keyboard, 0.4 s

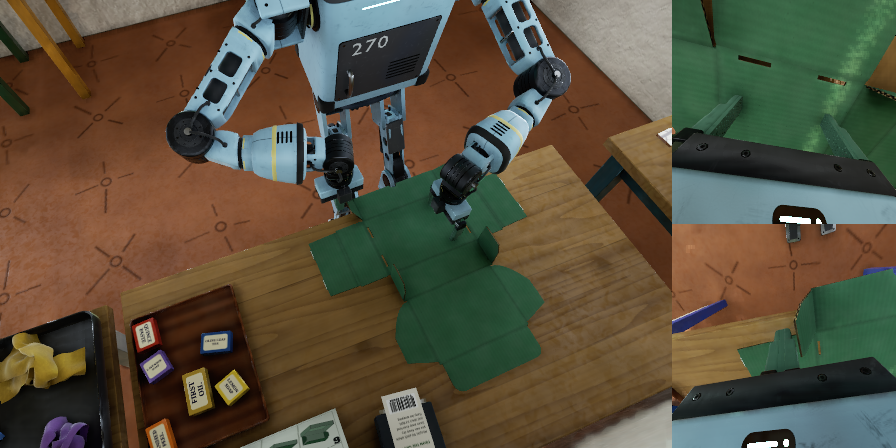R -19 928 566, 0 100 -1, 92 1 38, 0. L 260 984 550, 0 100 0, 38 0 -92, 110. Base. Camera 999, -3 88 48, 100 3 0

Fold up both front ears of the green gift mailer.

R> d40 r8 w10 i1 l2 L> x1
